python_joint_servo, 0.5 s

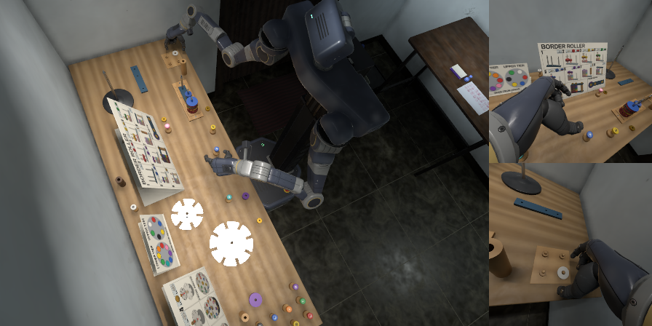R joints 75 44 2 44 35 -74 -56, 329 -689 50, 7 16 -99, 92 -39 0, 47, tips 15 4 124, 15 89 125, 6 43 74, -9 40 66, -21 39 59. L joints 62 29 -76 120 50 -69 42, 424 30 245, -9 -70 -70, -99 13 0, 43, tips 15 -7 124, 16 -86 125, 6 -43 74, -10 -40 66, -21 -39 59. Torso joints 651. Base. Camera 656 430 1393, -26 -26 -93, -89 44 13
right.servo_j([1.308, 0.771, 0.030, 0.767, 0.611, -1.288, -0.976])
right.gripper.move(0.047)
right.move_thumb(0.015, 0.004, 0.124)
right.move_index(0.015, 0.089, 0.125)
right.move_middle(0.006, 0.043, 0.074)
right.move_ring(-0.009, 0.040, 0.066)
right.move_little(-0.021, 0.039, 0.059)
left.servo_j([1.076, 0.498, -1.331, 2.093, 0.870, -1.199, 0.735])
left.gripper.move(0.043)
left.move_thumb(0.015, -0.007, 0.124)
left.move_index(0.016, -0.086, 0.125)
left.move_middle(0.006, -0.043, 0.074)
left.move_ring(-0.010, -0.040, 0.066)
left.move_little(-0.021, -0.039, 0.059)
torso.move(0.651)
base.move(0.000, 0.000, 0.000)

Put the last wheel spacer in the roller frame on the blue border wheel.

right.servo_j([1.308, 0.772, 0.030, 0.765, 0.610, -1.287, -0.976])
right.gripper.move(0.048)
right.move_middle(0.006, 0.044, 0.074)
right.move_ring(-0.010, 0.040, 0.066)
left.servo_j([1.257, 0.653, -1.141, 2.011, 1.256, -1.335, 0.510])
left.move_thumb(0.015, -0.008, 0.124)
